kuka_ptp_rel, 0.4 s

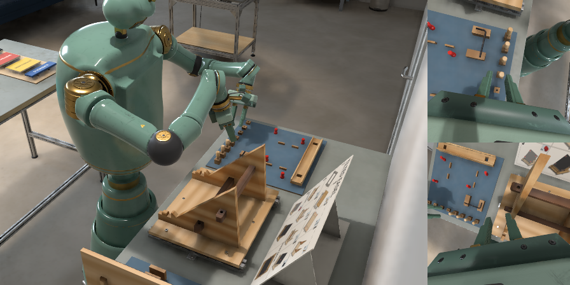R joints 87 24 -77 114 107 -109 98, 435 -16 238, 27 21 -94, 43 -90 -7, 30. L joints 16 51 -11 114 121 -115 -27, 373 271 104, -4 -50 -86, -99 11 -2, 28. Torso joints 385. Base. Camera 753 -1193 1037, -25 79 -56, 95 32 2

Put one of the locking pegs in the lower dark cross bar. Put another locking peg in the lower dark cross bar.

R: PTP_REL {A1 -1.07, A2 -0.13, A3 0.49, A4 0.98, A5 -0.55, A6 0.83, A7 -2.40}
L: PTP_REL {A1 -2.92, A2 -1.65, A3 1.62, A4 -0.69, A5 -1.84, A6 -0.49, A7 -1.62}
